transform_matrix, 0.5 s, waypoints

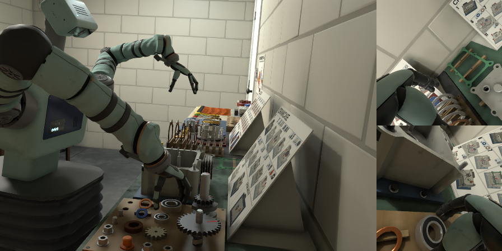R 500 -119 898, -1 0 -100, 59 81 -1, 66, tips 13 0 104, 20 78 106, 5 79 105. L 353 423 1132, 0 0 -100, -99 -16 0, 81, tips 13 10 103, 18 -89 104, 3 -90 105. Camera 741 -872 1241, -26 95 -18, 96 28 6
right matrix: -0.808 0.590 -0.007 0.500 0.590 0.808 -0.003 -0.119 0.004 -0.007 -1.000 0.898; gripper: 0.066; thumb: 0.013 0.000 0.104; index: 0.020 0.078 0.106; middle: 0.005 0.079 0.105
left matrix: 0.156 -0.988 0.000 0.353 -0.988 -0.156 -0.002 0.423 0.002 0.000 -1.000 1.132; gripper: 0.081; thumb: 0.013 0.010 0.103; index: 0.018 -0.089 0.104; middle: 0.003 -0.090 0.105

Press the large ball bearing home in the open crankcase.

right matrix: -0.812 0.584 -0.001 0.500 0.584 0.812 -0.002 -0.118 -0.001 -0.002 -1.000 0.896; gripper: 0.056; thumb: 0.013 0.006 0.104; index: 0.020 0.074 0.106; middle: 0.005 0.074 0.105
left matrix: 0.156 -0.988 0.001 0.353 -0.988 -0.156 -0.002 0.423 0.002 0.000 -1.000 1.132
